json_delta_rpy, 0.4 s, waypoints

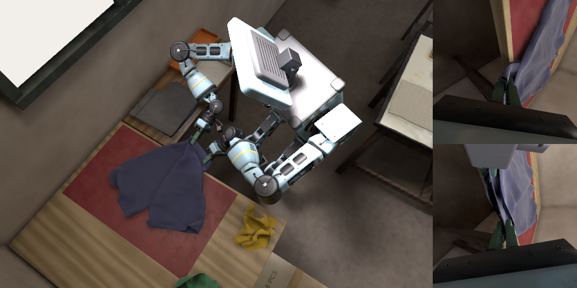R 475 -156 44, 84 21 -51, 49 11 86, 6. L 478 -43 21, 70 -10 -70, 70 -9 71, 6. Base. Camera 755 440 1364, -25 -36 -90, -82 58 0

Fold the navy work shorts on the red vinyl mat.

{"right": {"position": {"x": 24.7, "y": 7.0, "z": 53.1}, "rotation": {"roll": 3.6, "pitch": 6.7, "yaw": -1.5}}, "left": {"position": {"x": 24.3, "y": 7.6, "z": 66.5}, "rotation": {"roll": -1.5, "pitch": -1.2, "yaw": 1.4}, "grip": 0.00}, "base": {"forward": -0.1, "left": -0.1, "turn_left": 0.0}}
